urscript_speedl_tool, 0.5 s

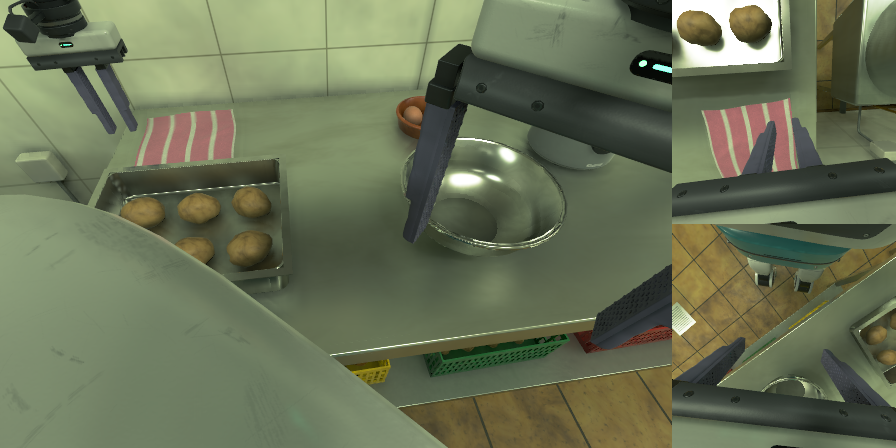R 121 200 125, 0 100 0, -80 0 60, 128. L -411 357 544, 1 100 -1, -98 0 -22, 27. Camera 454, 0 77 64, 100 0 0

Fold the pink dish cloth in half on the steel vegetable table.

speedl(in_tool([0.000, 0.000, 0.000, 0.00, 0.00, 0.00]), a=5) # right
rq_move(0) # right
speedl(in_tool([-0.008, 0.005, 0.021, 0.00, 0.00, -0.01]), a=5) # left
rq_move(201) # left
